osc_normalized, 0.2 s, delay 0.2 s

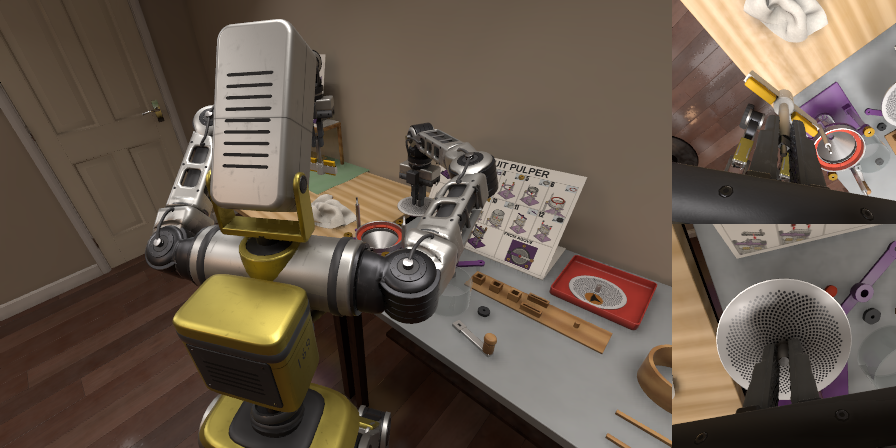R 587 -180 184, 0 0 -100, -45 -89 -1, 11. L 526 103 390, 0 -1 -100, 17 -99 1, 11. Base. Camera -339 -269 704, 78 31 -54, 31 -95 -10

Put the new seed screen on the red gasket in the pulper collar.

[-0.114, 0.056, 0.231, 0.002, 0.000, 0.220, 1.00, 0.000, 0.000, 0.000, 0.000, 0.000, 0.000, 1.00, 0.000, 0.000, 0.000]
